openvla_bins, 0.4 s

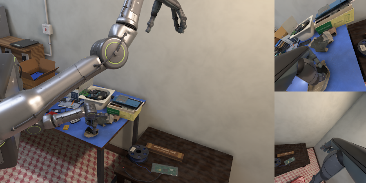R 110 -260 978, -7 88 48, 94 -10 31, 114, tips 18 -13 147, 25 124 148, 5 125 149, -15 125 145, -33 123 122. L -292 267 1623, -6 92 38, 10 39 -92, 11, tips 18 -35 148, 18 -74 149, 8 -52 88, -12 -48 79, -25 -46 71. Camera 1054, 7 -87 -48

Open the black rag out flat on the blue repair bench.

128 128 128 128 128 128 255 128 128 128 128 128 128 128 128 128 128 128 128 128 128 128 128 128 128 128 128 128 7 128 123 128 128 132 128 128 128 128 128 128 128 128 128 128
